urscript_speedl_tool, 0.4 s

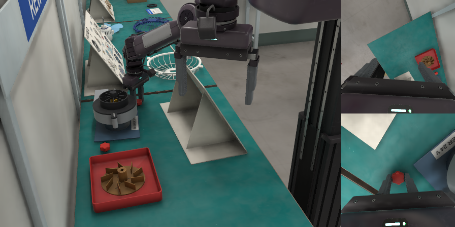R -162 713 1340, 0 100 -1, -54 0 -84, 35. L 67 305 596, 0 100 0, -94 0 34, 110. Base. Camera 1514, -2 50 86, 100 4 0

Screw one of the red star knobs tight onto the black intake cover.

speedl(in_tool([-0.004, 0.008, -0.101, 0.00, 0.00, -0.02]), a=5) # right
rq_move(197) # right
speedl(in_tool([-0.001, 0.001, 0.000, 0.00, 0.00, 0.00]), a=5) # left
rq_move(0) # left
set_base([0.000, 0.000, 0.000])
